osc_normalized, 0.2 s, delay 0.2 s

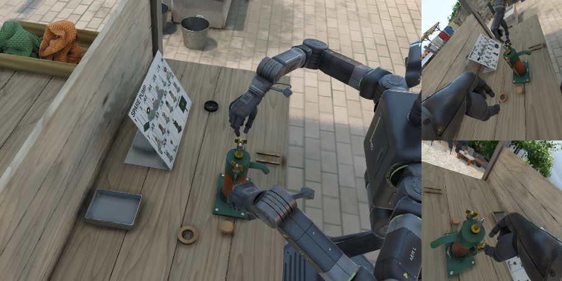R 493 -61 1044, 0 16 -99, 68 73 12, 10, tips 15 29 125, 15 65 125, 7 44 74, -9 40 66, -21 39 59. L 450 301 1105, 4 -7 -100, -53 85 -9, 9, tips 16 -29 125, 15 -63 125, 6 -44 74, -10 -40 66, -21 -39 59. Base. Camera 492 947 2000, 7 -70 -71, -99 -16 6

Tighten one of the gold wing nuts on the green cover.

[0.002, -0.003, -0.092, 0.000, -0.005, 0.006, 0.80, 0.000, 0.000, 0.000, 0.000, 0.000, 0.000, 0.000, 0.000, 0.000, 0.000, 0.000, 0.000, 0.000, 0.000, 0.000, 0.000, 0.000, 0.000, 0.000, 0.000, 0.000, 0.82, 0.000, 0.000, 0.000, 0.000, 0.000, 0.000, 0.000, 0.000, 0.000, 0.000, 0.000, 0.000, 0.000, 0.000, 0.000, 0.000, 0.000, 0.000]
